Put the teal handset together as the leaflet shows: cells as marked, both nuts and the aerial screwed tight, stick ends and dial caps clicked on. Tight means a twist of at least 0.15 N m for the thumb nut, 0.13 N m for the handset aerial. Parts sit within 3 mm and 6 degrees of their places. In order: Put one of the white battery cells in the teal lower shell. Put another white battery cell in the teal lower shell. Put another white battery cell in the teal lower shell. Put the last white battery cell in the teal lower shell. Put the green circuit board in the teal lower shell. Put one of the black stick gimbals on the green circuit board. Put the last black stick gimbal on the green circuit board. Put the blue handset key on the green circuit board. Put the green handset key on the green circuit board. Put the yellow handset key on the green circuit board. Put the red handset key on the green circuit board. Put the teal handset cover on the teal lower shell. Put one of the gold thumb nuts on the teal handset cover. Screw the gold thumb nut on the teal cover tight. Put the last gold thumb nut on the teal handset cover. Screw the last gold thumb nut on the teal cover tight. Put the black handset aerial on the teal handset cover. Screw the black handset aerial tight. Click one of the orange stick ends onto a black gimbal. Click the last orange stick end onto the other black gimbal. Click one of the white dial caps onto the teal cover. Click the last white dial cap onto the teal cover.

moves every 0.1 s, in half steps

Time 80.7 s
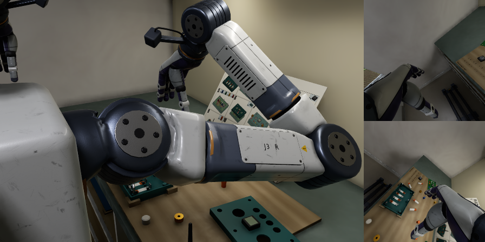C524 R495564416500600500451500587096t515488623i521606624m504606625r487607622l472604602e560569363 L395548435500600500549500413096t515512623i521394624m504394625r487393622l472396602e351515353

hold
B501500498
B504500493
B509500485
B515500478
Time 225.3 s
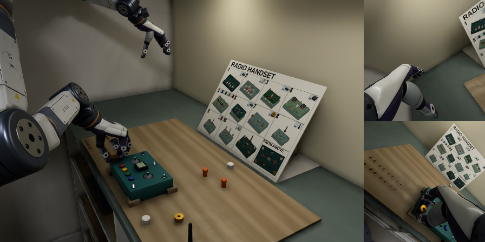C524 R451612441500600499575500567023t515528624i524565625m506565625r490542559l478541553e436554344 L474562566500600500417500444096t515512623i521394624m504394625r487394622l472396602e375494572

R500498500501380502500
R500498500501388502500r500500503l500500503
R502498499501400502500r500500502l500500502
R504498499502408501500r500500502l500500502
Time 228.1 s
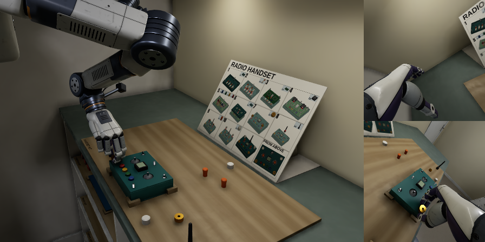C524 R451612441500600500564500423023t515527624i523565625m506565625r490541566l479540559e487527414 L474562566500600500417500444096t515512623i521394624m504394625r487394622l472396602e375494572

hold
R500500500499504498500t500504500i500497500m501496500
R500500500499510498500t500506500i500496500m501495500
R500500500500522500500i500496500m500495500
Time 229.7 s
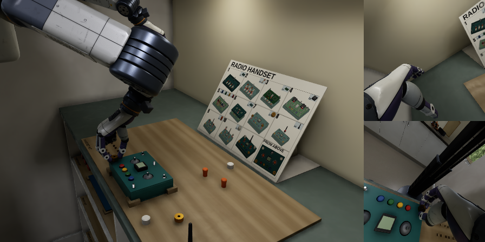C524 R451612441500600499402500478014t514533624i523562625m506560625r490540558l479541553e483531381 L475562566500600500417500444096t515512623i521394624m504394625r487394622l472396602e375494572

R499500498502620499500r500501498l500501498
R499500498502620499500
R499500498502618499500e465470406
R500500500502610499500r500501499
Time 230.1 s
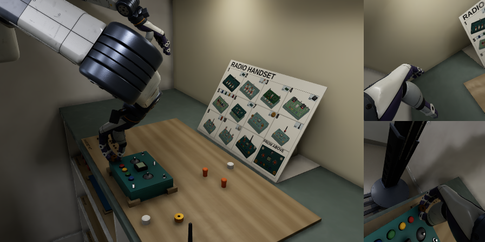C524 R451612441500600499411501545013t514533624i523562625m506560625r490541557l478541551e477528362 L475562566500600500417500444096t515512623i521394624m504394625r487394622l472396602e375494572

R498500501502602499500
R498500501502594499500
R498498501502586499500r499501499e458502445
R496498501502580499500e445522447
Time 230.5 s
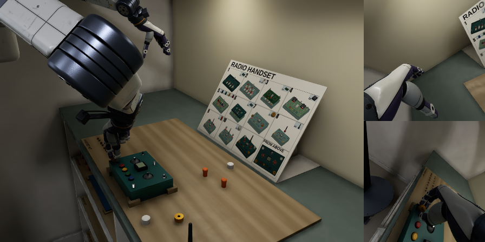C524 R451612441500600499454501589013t514533624i523562625m506560625r490542556l478541551e471524350 L474562566500600500417500444096t515512623i521394624m504394625r487394622l472396602e375494572

R496500499502578499500
R496500499500578500500e441536461
R498500501500578500500
R496500501500586500500
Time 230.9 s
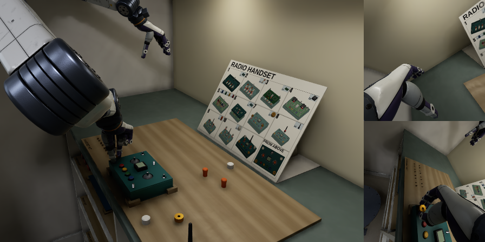C524 R451612441500600499503501600013t514533624i523562625m506560625r490543556l478541551e460531342 L475562566500600500417500444096t515512623i521394624m504394625r487394622l472396602e375494572

R497500503499600498500
R499500502499612498500
R499500502501620498500
R499500502501620498500
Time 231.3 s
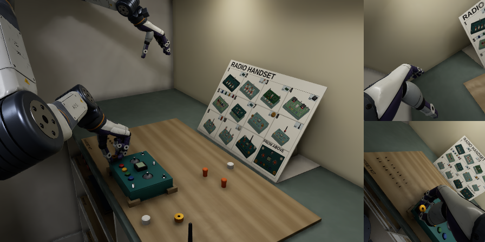C524 R451612441500600500573500568014t514532624i523562625m506560625r490543556l478541551e443547341 L474562565500600500417500444096t515512623i521394624m504394625r487394622l472396602e375494572

R499500502499622498500t504512497
R501498502498612501500e383610585
R499500502498592501500
R499500502498562499500
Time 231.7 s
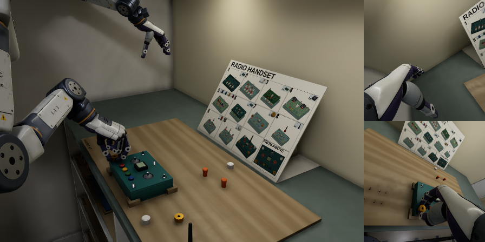C524 R451612441500600501599500513014t515532624i523562625m506560625r490543556l478541551e421567354 L474562566500600500417500444096t515512623i521394624m504394625r487394622l472396602e375494572

R499500502498532499500
hold
hold
hold
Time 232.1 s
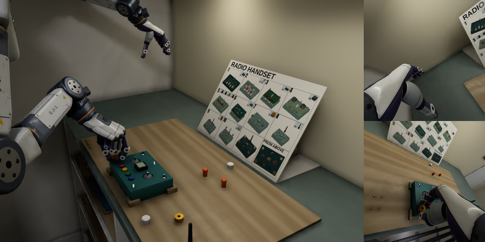C524 R451612441501600500600499499013t515532624i523562625m506560625r490543556l478541551e417570358 L474562566500600500417500444096t515512623i521394624m504394625r487394622l472396602e375494572

R499500502501496502500t502510498i499495499m500497499
R499500502501490502500t501504499i500498499m500499499
R499500502501484502500t500499500i500501500m500501500
R499500502498474501500t500497500i500503500m500503500
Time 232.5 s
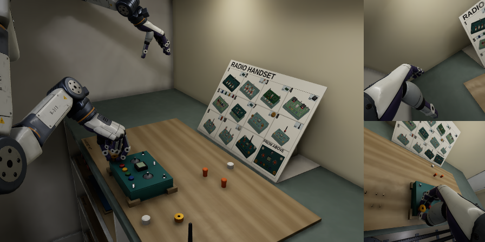C524 R451612441500600500600500504015t515532625i524563625m506560625r490543556l478541551e418569357 L474562566500600500417500444096t515512623i521394624m504394625r487394622l472396602e375494572

R501500502500452500500t500496500i500503500m500504500e552460456
R500500500500428500500
R501500498500406500500i500499500
R499500498501390502500
